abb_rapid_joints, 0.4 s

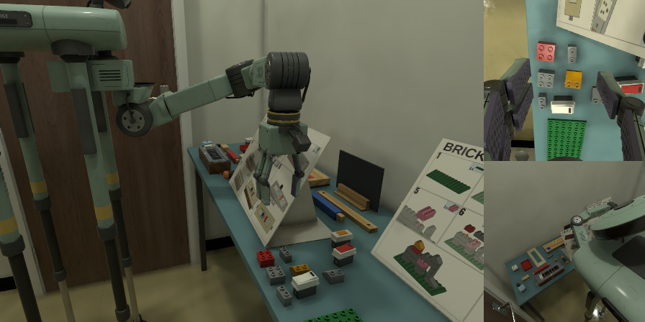R joints 15 109 88 86 70 94 -14, 505 -476 923, -1 1 -100, 100 4 -1, 64. Torso joints 601. Base. Camera 255 -994 1184, 29 90 -32, 95 -31 -1
MoveAbsJ [14.8,109.3,88.4,85.7,70.1,93.6,-13.6], vmax, fine, tool0;
g_MoveTo 64.2;
Set_torso [601.3];
Set_base [0.0,0.0,0.0];

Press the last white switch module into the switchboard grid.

MoveAbsJ [35.2,106.2,94.0,57.2,74.3,95.3,-5.4], vmax, fine, tool0;
Set_base [0.0,-0.1,0.0];
